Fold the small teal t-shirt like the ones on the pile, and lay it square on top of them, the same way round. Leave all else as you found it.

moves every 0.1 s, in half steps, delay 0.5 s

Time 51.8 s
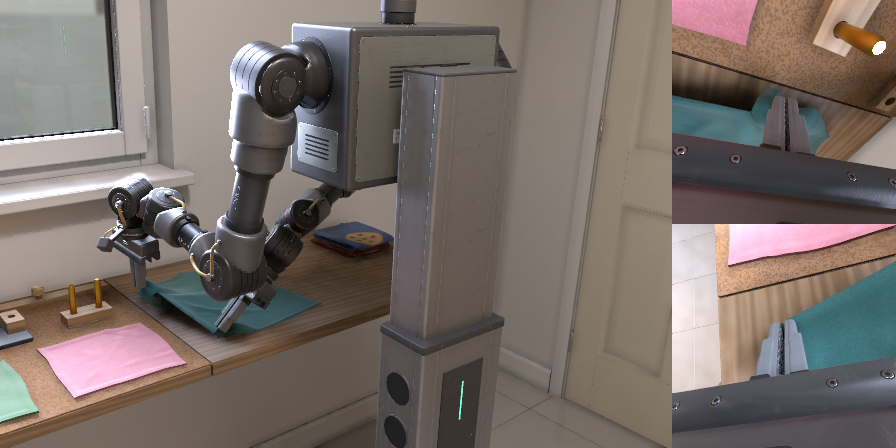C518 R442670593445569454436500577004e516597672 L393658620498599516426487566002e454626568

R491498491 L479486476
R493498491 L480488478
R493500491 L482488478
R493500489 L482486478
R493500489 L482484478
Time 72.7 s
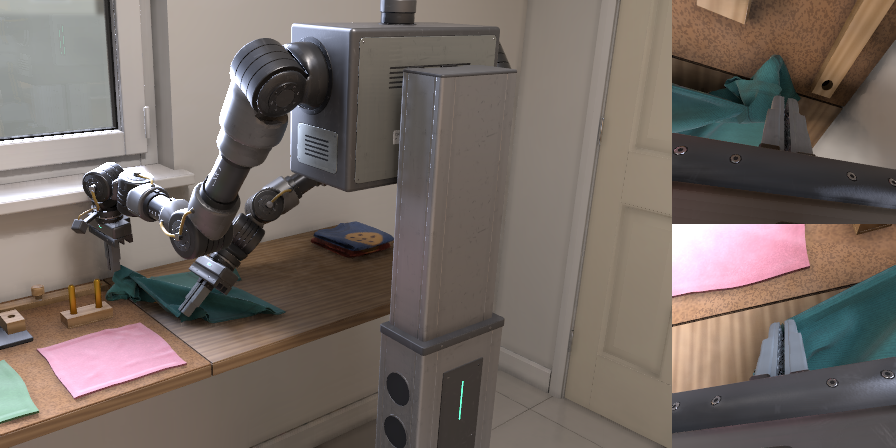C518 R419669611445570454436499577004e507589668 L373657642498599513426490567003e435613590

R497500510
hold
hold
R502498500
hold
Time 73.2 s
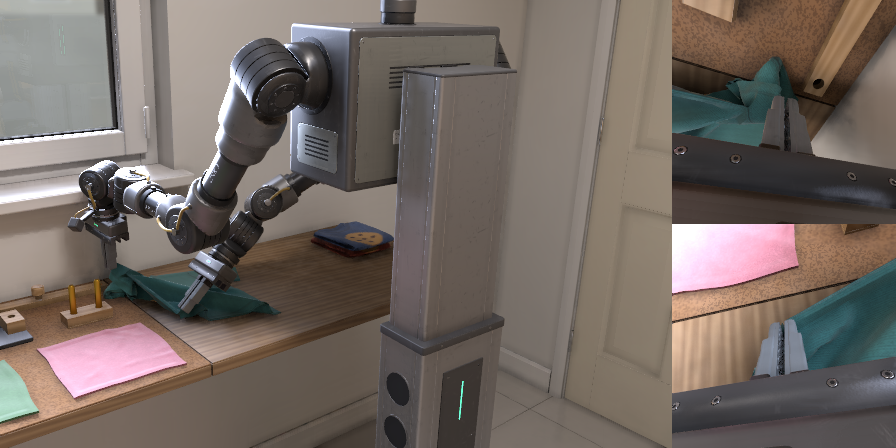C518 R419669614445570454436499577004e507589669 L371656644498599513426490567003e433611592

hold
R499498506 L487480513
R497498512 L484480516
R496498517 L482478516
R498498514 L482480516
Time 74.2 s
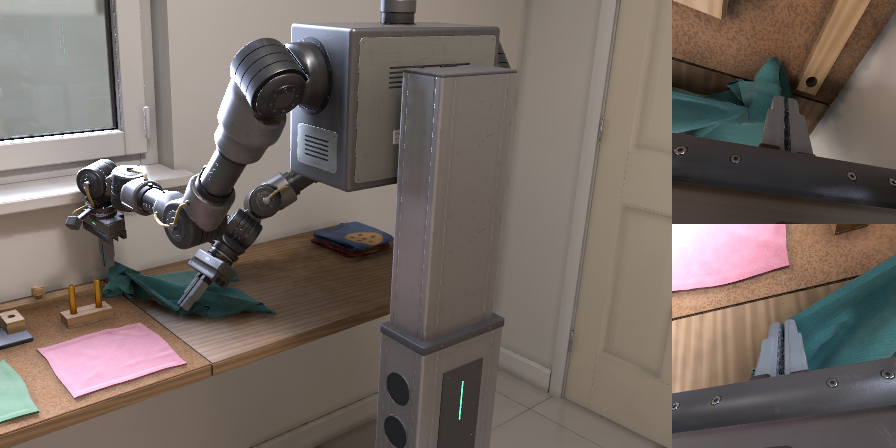C518 R417669618445570454436499577004e506588670 L369656646499599513426490567002e431610594

R500498504
hold
hold
hold
R512498499500500498500 L502478502
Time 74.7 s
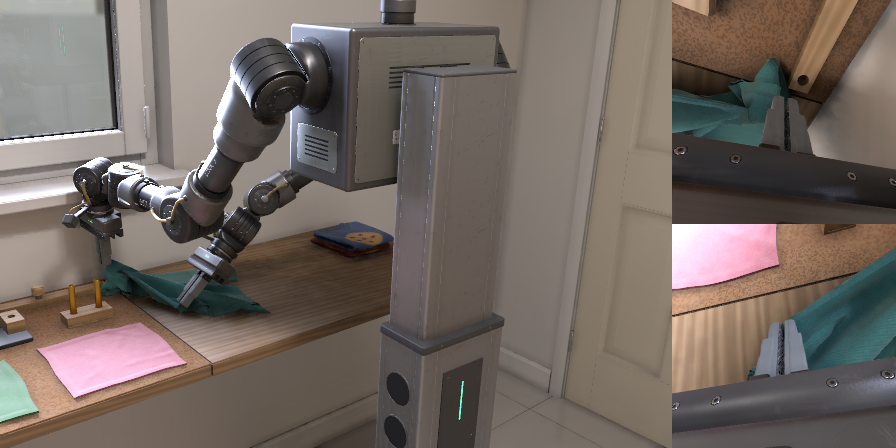C518 R417668621445570454436499577004e506587670 L367656648499599513426490567002e429607596

R524494495 L516476496
R532492497502500498500 L523478493
R534494496504500498500 L528480495
R534494494504500496500e511494525 L530482495
R535494492e511494525 L531484493
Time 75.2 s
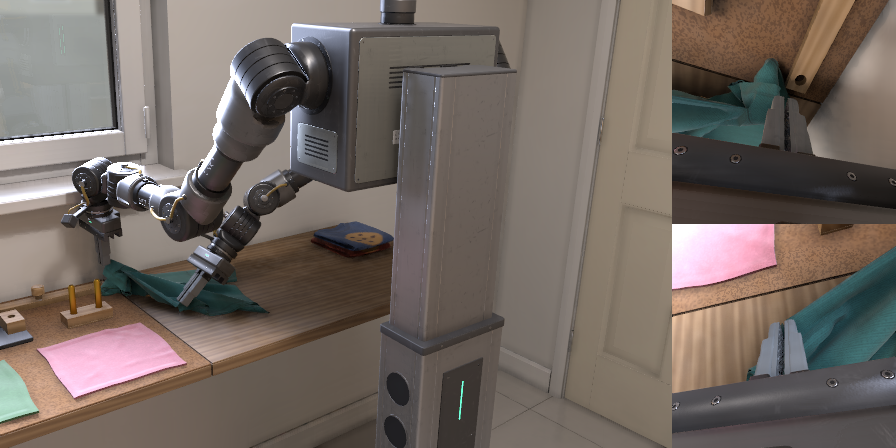C518 R416668622445570454436499577004e506587671 L366656648499599513426490567002e429607596

R533494490502500496500 L531486491
R533494490 L533486492
R533492490502500496500 L535486490
R533492492 L537488490
R534492494502500498500 L535492486
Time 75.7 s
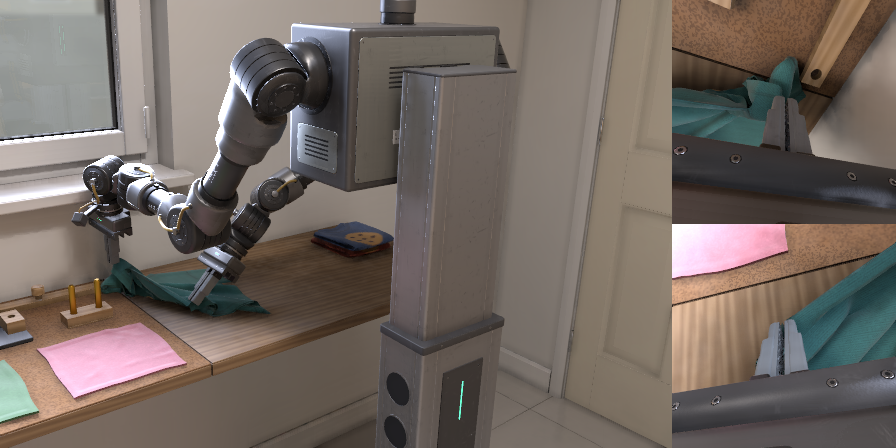C518 R424667621447572456436500577004e510587676 L373654645497599515426488566002e434612592

R533494492 L531496485
R533494490 L530498483
R533496490 L532500482
R531496491 L532502482
R531496491 L532502482
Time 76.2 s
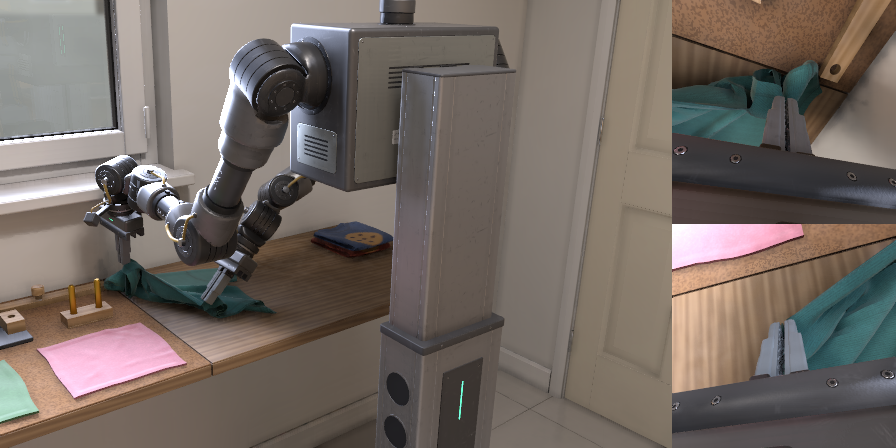C518 R431666619448574457436500577004e513586681 L380653643496599515426487566002e438616586

R531496491 L532502482
R531496491e511500511 L534502482
R531496493 L534504482
R531494493 L536504480
R529496491 L534500480
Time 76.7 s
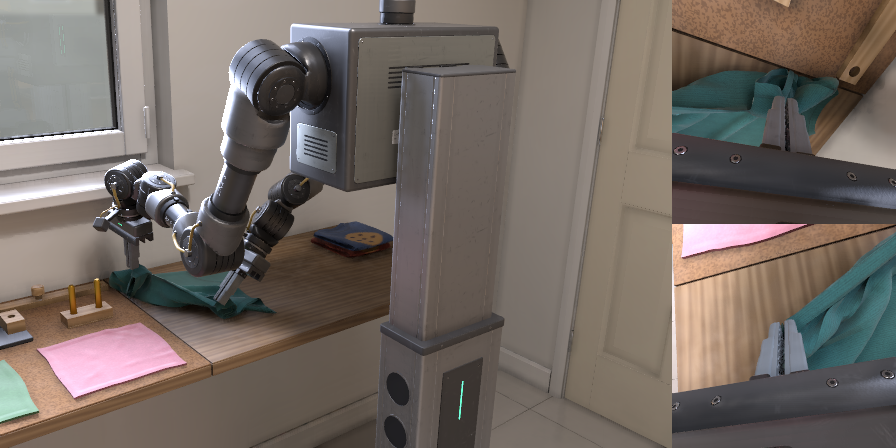C518 R439665617449574457436500577004e517587685 L386654639495599515426486566002e442620581

R525496493 L532496480
R523498493 L530492483
R521496494 L530492483
R521496494 L532490480
R523496493 L534488478
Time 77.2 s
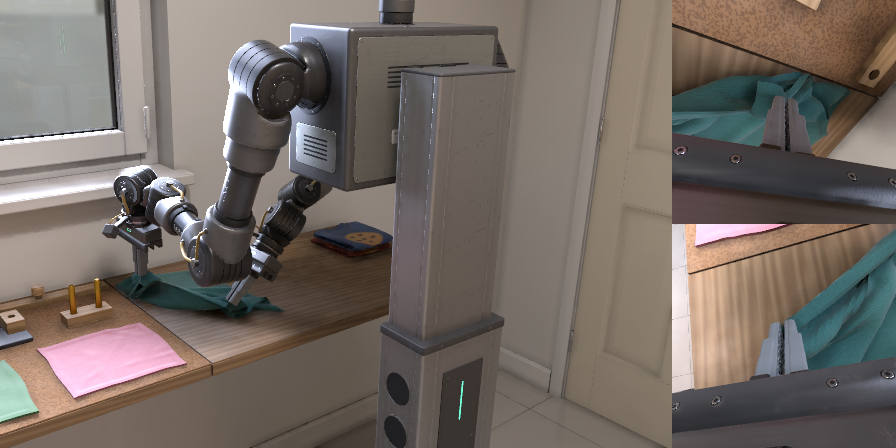C518 R446664615449574457436500577004e520588688 L392657635495599516426486566002e447623575

R525496493 L534488476
R523496493 L534488476
R522496496 L532490478
R523496493 L532492478
R523496493 L530490479
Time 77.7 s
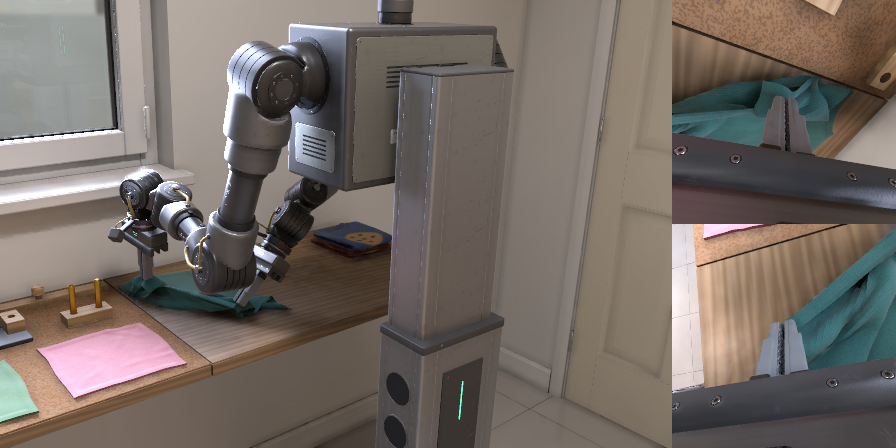C518 R450664614449574457436500577004e523589690 L395657632494599516426485565002e450625571

R521496494 L532490476
R521496494e505498506 L532490478
R523496493 L532492478
R524494495 L532492478
R523494493 L532492478
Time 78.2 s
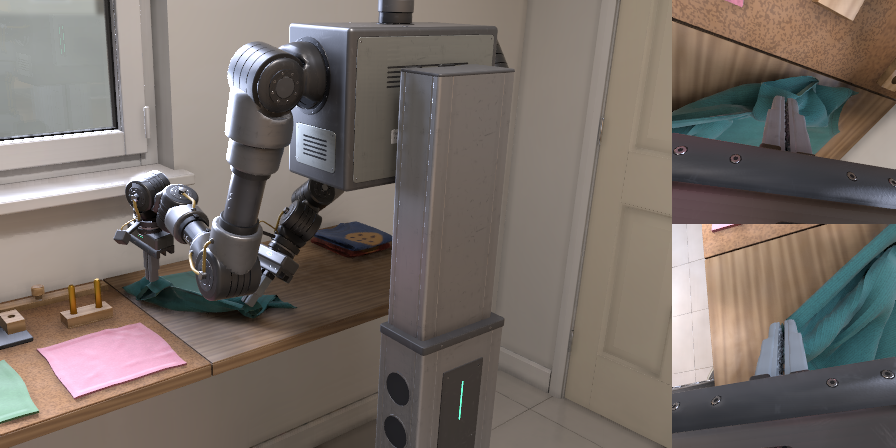C518 R454664613449574457436500577004e526590691 L399657628494599516426485566002e452626566

R521494494 L532492478
R519496494 L530492477
R514498497 L524492481
L519490488
hold
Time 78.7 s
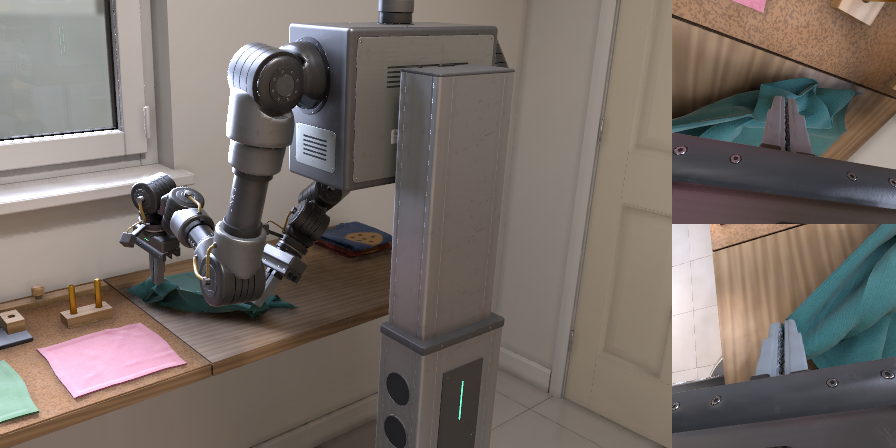C518 R459663612449574457436500577004e528590692 L403657624494598516426485566002e455627562

hold
hold
R506496497
R508496497 L519492488
R512498501 L526492481500502496500
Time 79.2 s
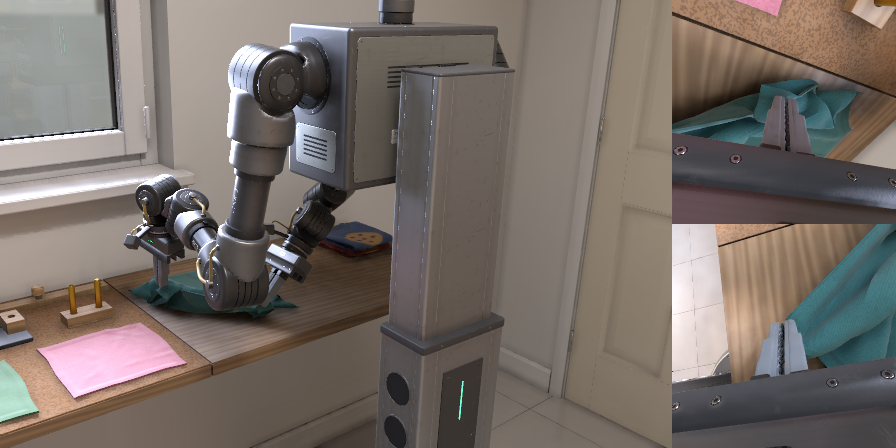C518 R461663611449574457436500577004e530591693 L406657622494598516426485565002e457628559

R516498502 L532490476
R520498502 L535488474500502498500
R520498502 L536488476500502498500
R521498504 L535490474500502498500
R519498504 L535490474
R518498502 L535488474500502498500
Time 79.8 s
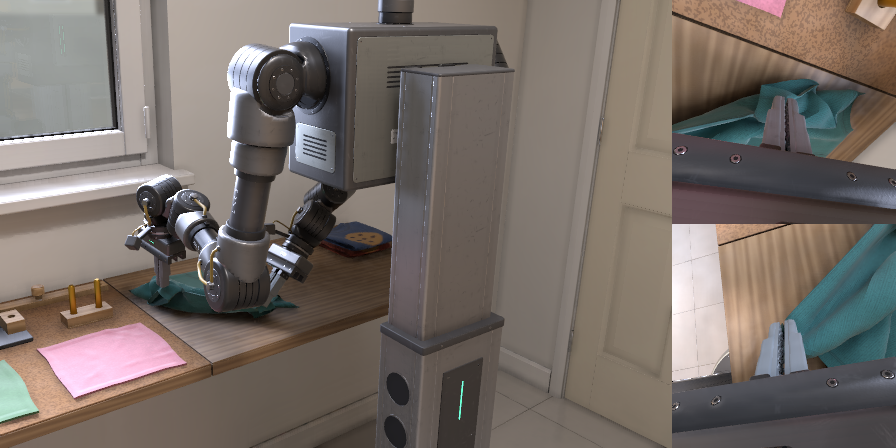C518 R462663612449574457436501577004e530591693 L407657621494598517426485566002e457628558

R518496500 L535488474
R518494502 L535490474500502498500
R518496502 L535490474
R517496504e507496509 L535488474500502498500
R517498504e507496509 L533488474
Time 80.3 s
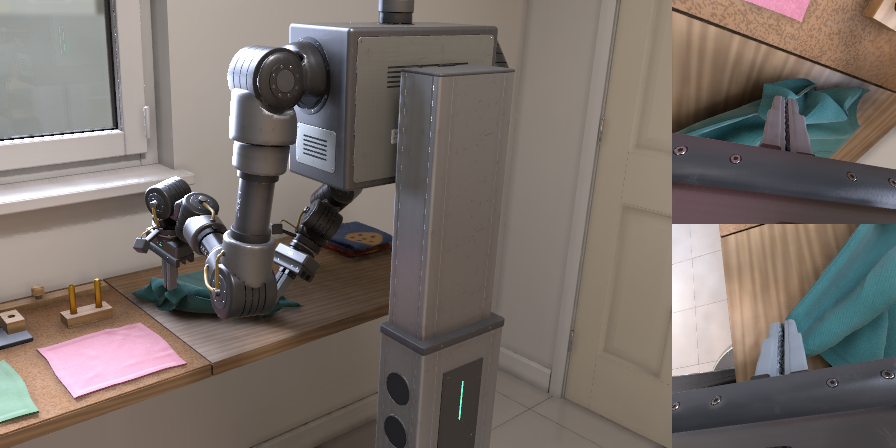C518 R466663613449574457436501577004e533591695 L412657617493598518427483566002e461629552

R517496504500500502500e509496507 L533490474500502498500
R518498500 L536490476
R518498500 L538490476502502498500
R518498500 L535490474
R518496502 L535490474e523498473
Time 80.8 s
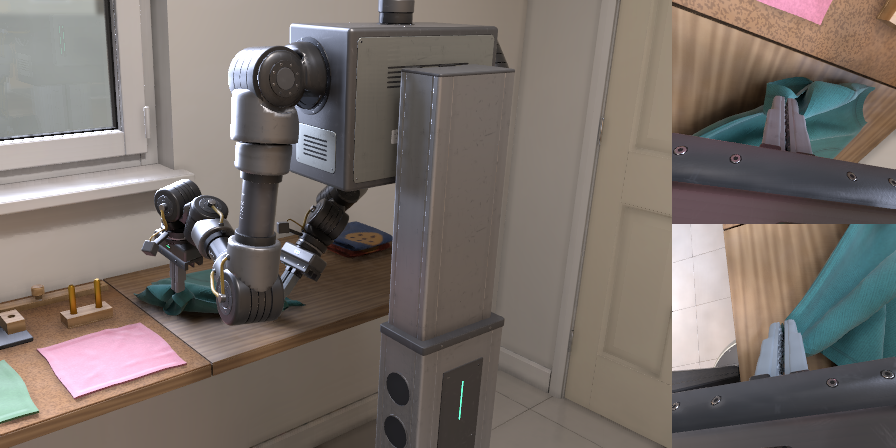C518 R469662614449574457436500577004e536591697 L417656613491598519427481566002e465629546

R518496502 L536490476500502498500e517498472
R517496504 L534490476e515496472
R517496504 L533488474500502498500e515496472
R516496502 L533488474500502498500e517494474
R518496502 L534490476e517494472
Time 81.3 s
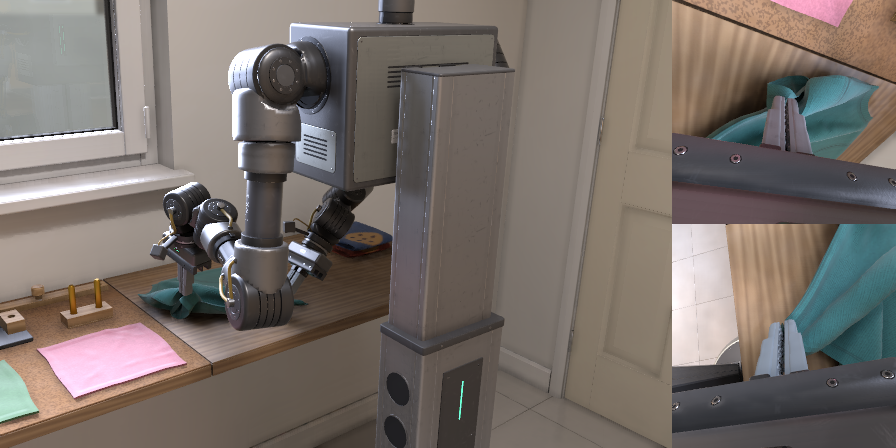C518 R473662615448574457436500577004e538591699 L422656609490597521428479565002e469628540

R518496502 L536490476500502498500e517494472
R516498502 L532490478e514496476
Le508498485
R506498497 Le503498494
Le502498498
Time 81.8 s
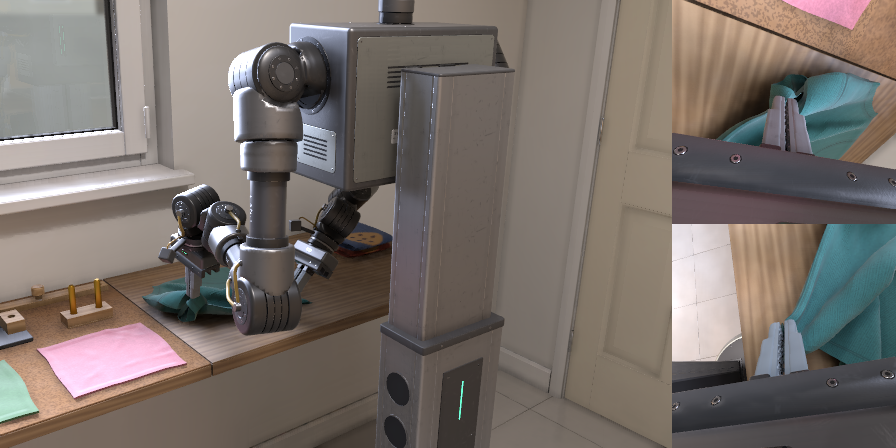C518 R476662616448574457436500577004e541591700 L427656605489597522428477565002e473627534

Le502500498
Le502500498
L515488490e502500498
R506496497 Le502500496
R508496495 Le502500496
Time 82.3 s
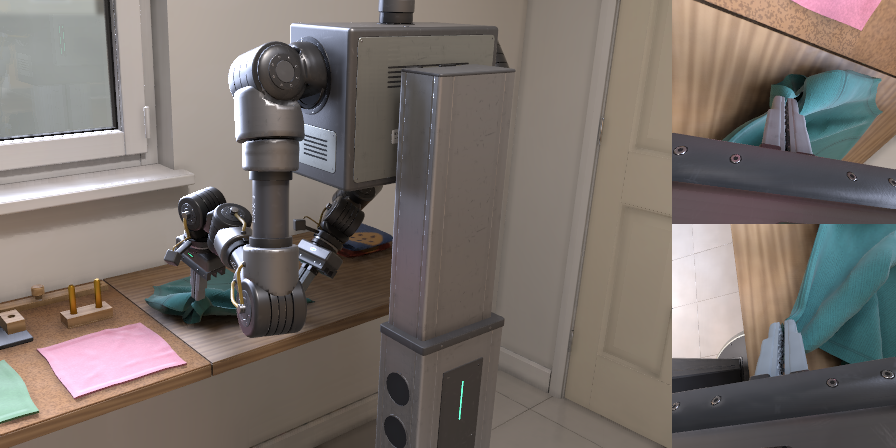C518 R478662617448574457436500577004e543591701 L429656603488597523428476566002e475626530

L515490490e500500498
Le502500498
Le502500498
R504498498 Le502500498
Le500500498
Le500500498
Le500500498
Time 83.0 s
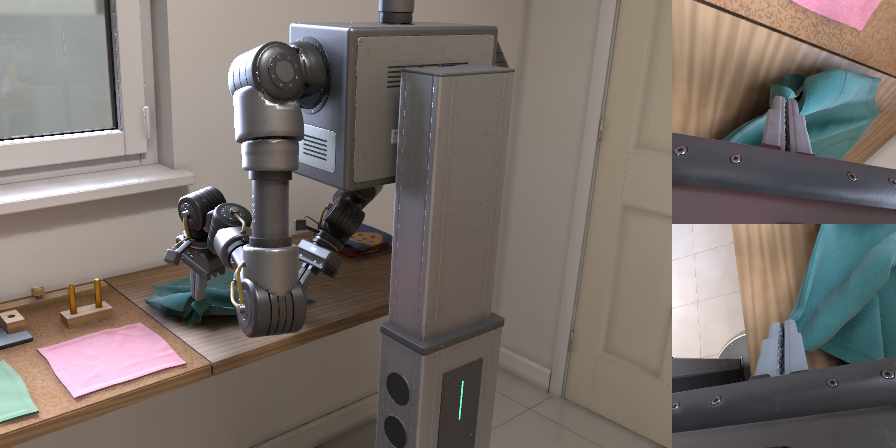C518 R478661616448574457436500577004e543591701 L429656603488597523428476566002e476626530

Le500500498
R502498500 L513490493e500500500 B499500500
R500498502 L512490495e498500502 B498500500
R500498504 L510490497e496502504 B496500500
R498498504 L508490499e495502507 B495500500
R497498506 L508490499e495502509 B494500500
R495498509 L506490501e495502511 B494500500
R495498511 L504490504e493504513 B493500500
R495498513 L503490506e492504515 B491500500
R494498515 L503490508e490504515 B490500501
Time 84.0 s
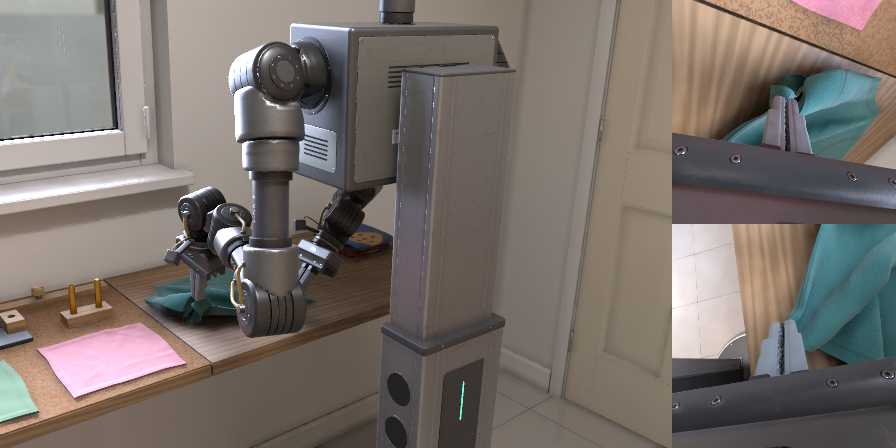C518 R478661616448574457436500577004e544590701 L429656603488597523428476566002e476627530

R492498515 L503488508e490504517 B490500501
R488498515 L499490508e488504519 B489500500
R488498519 L497490512e486504522 B488500500
R488496519 L497490512e486504524 B487500500
R488496519 L498488514e486504524 B486500500
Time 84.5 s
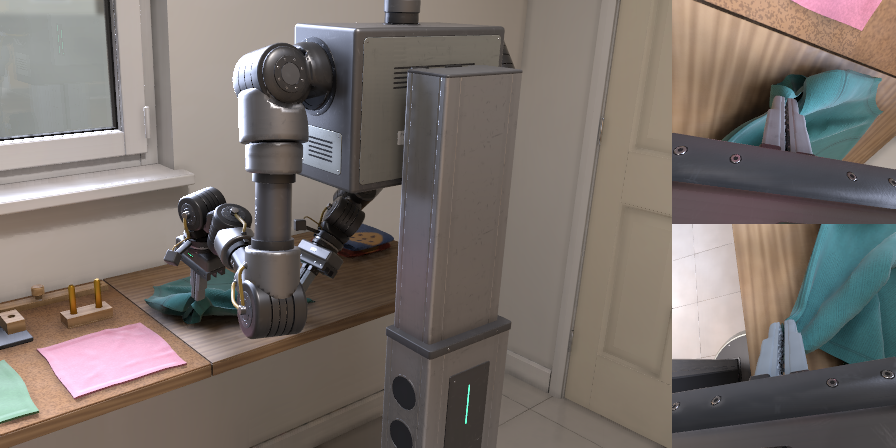C518 R478662616448574457436500577004e545589699 L429656603488597522428476566002e476627530

R486498522 L496490515e487504526 B486500500
R486498522 L494490517e485502526 B485500500
R484498524 L494490517e485502528 B485500500
R482498524 L492488519e485502528 B484500501
R482496524 L494488517e485502530 B484500501
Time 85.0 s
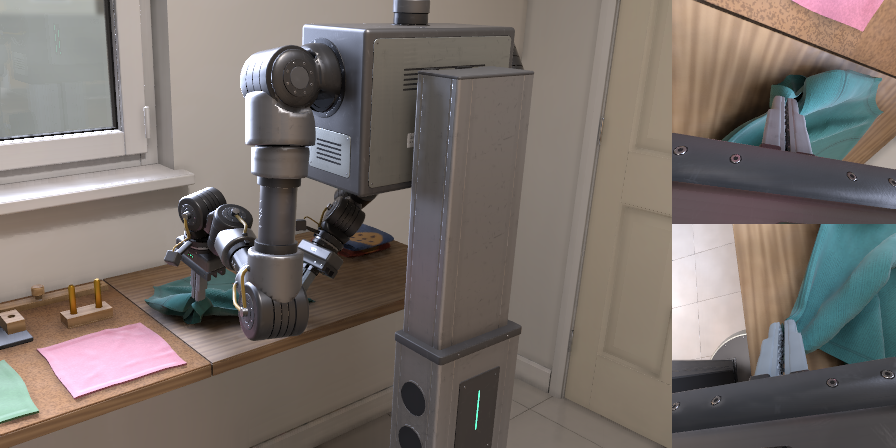C518 R478661616448574457436500577004e548586695 L430656603489597522428476566002e477628530

R483496526 L492490519e485500530 B483500500
R483496526 L492490519e485500530 B483500500
R483498526 L492488521e483500532 B483500500
R483498526 L492488521e483500532 B483500500
R483498526 L490490521e483498530 B483500500
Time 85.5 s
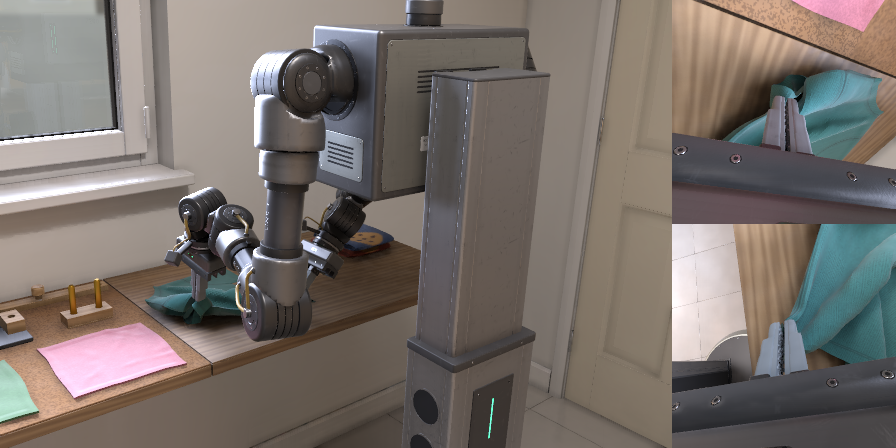C518 R478662616449574457436500577004e552584690 L430656603488597522428476565002e478629531

R481498526 L490490521e485496532 B482500500
R483496526 L490488519e485496532 B482500500
R483496526 L492488519e485496530 B483500500
R483496526 L492488521e485496530 B484500501
R483498526 L492490521e485494530 B483500501
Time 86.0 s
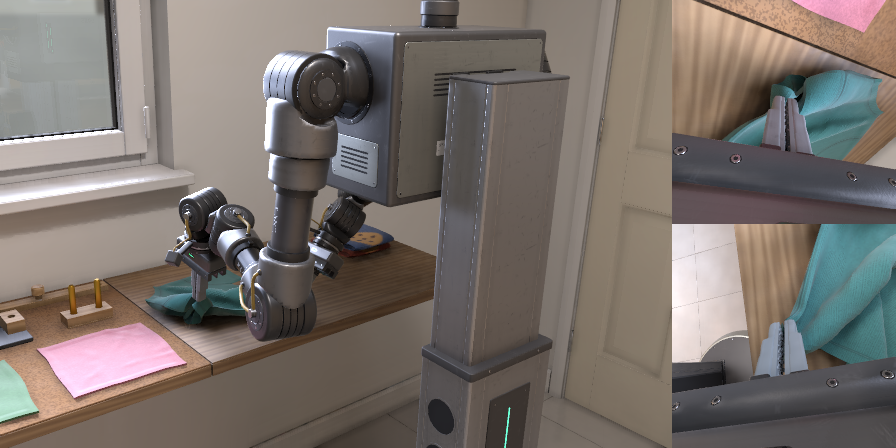C518 R478662616449574457436500577004e556581684 L430656602489597522428476565002e480629532

R483498526 L492490521e487494530 B483500500
R484496524 L494488517e487494528 B484500500
R484496522 L494488517e487494528 B485500500
R484498522 L492490517e487492528 B485500500
R486496522 L494488517e489492525 B486500500
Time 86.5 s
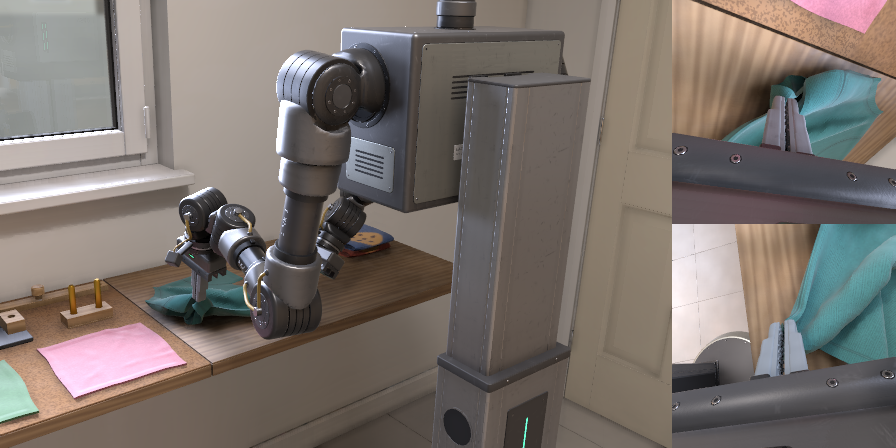C518 R479662615448574457436500577004e559578677 L430656602489597522428476565002e482628533

R488496521 L496488515e488492523 B487500500
R488496519 L498488514e488494523 B487500500
R488496517 L497490512e490494521 B488500500
R490496515 L497488510e490494521 B489500500
R492496515 L499488510e492492519 B489500500
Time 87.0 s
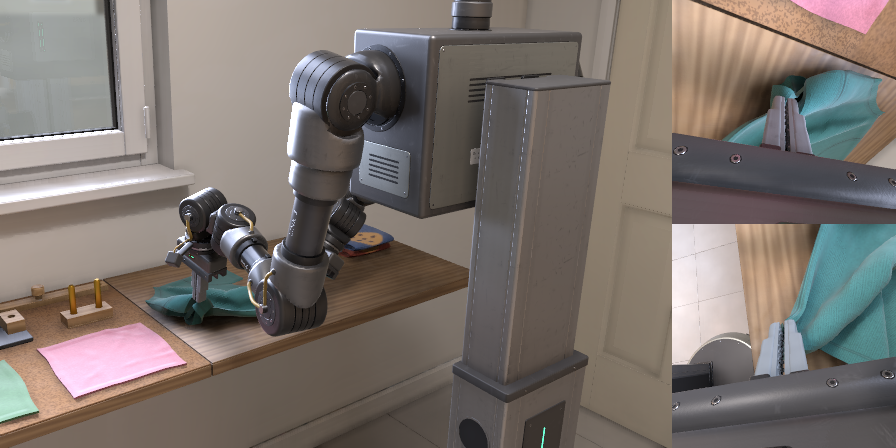C518 R479662615449574457436500577004e562577670 L430656602489597522428476565002e484626533

R491498513 L501488508e492492517 B490500500
R493496511 L503488506e492494515 B491500500
R495496511 L504490504e494496515 B493500500
R497496508 L504490504e493496513 B494500500
R497496508 L506488503e495494511 B494500500
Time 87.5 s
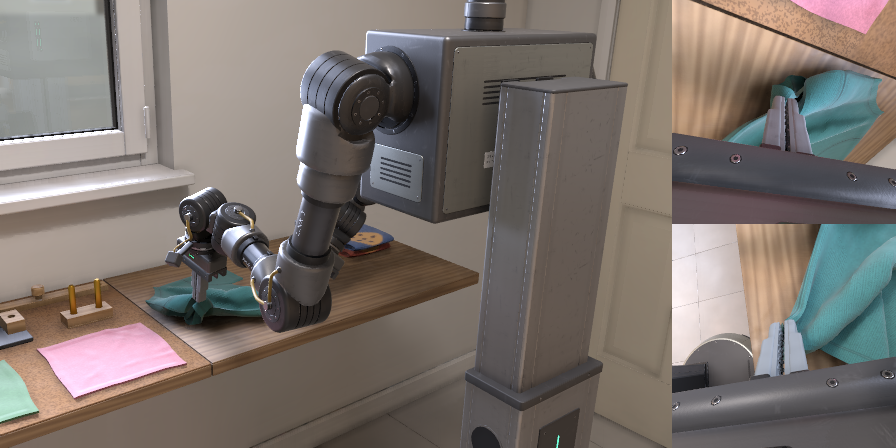C518 R479662615449574457436500577004e564575664 L430656602489597522428476565002e485625534

R498498504 L508488501e495496509 B495500500
R500496502 L510488497e497498506 B496500500
L510488495e499498506
R502496502 L512488495e498498504
Le498500502
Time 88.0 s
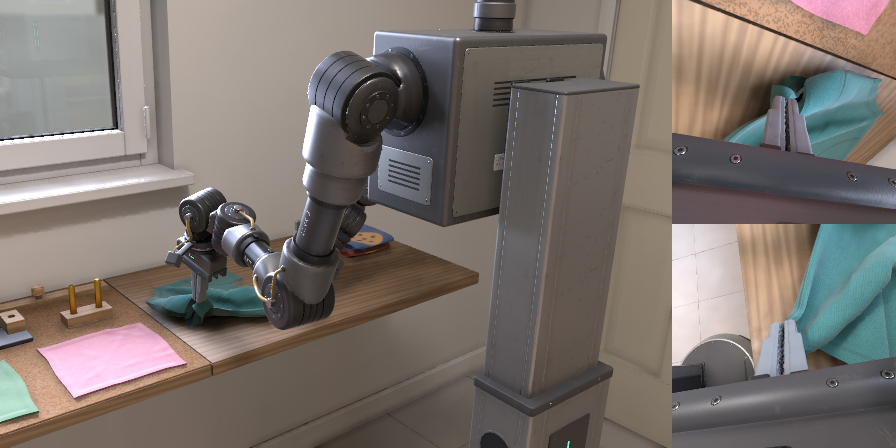C518 R479662615449574457436500577004e565574660 L430656602489597522428476565002e487623534

hold
hold
hold
L506478495500500500500
hold
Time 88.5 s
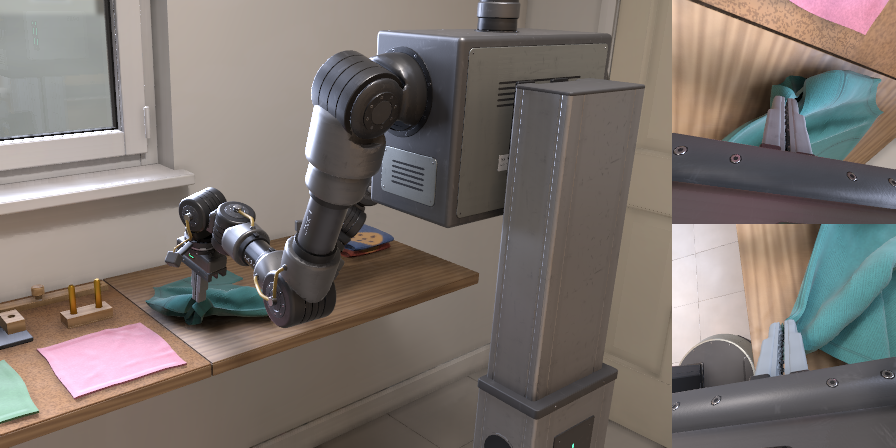C518 R479662615449574457436500577004e566574659 L430656602489597522428476565002e487622534

R508496497 L513482491
R512496497 L526488481
R514494497 L531488474
R515494494 L535488472500502498500
R515494494 L533486472
R514496497 L531486474
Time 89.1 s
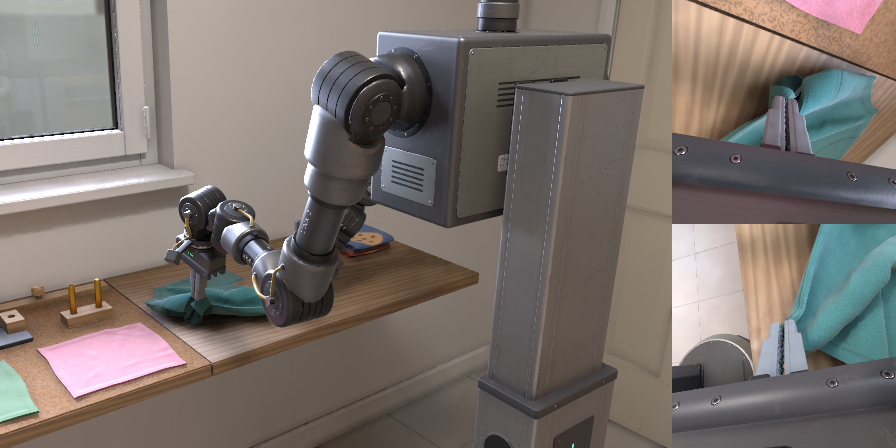C518 R479662615449574457436500577004e566574659 L429655602487597523428475565002e486622534

R514496497 L532488476
R514496497 L532488476
R515494494 L531488474
R515494494 L531488474
R515494494 L531488474
